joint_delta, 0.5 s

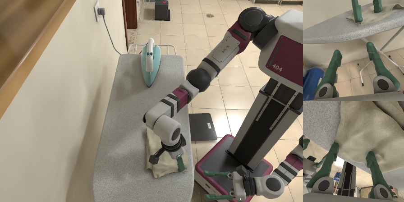R joints 59 12 37 -160 104 25, 535 -128 899, -19 9 -98, -32 -95 -2, 76. L joints 10 -3 64 -98 43 -98, 509 14 854, 63 -73 -26, -76 -65 1, 70. Torso joints 790. Camera 858 89 1642, -45 -49 -75, -74 68 0

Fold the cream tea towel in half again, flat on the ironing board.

R491512586518544482486 L499500502499500501500
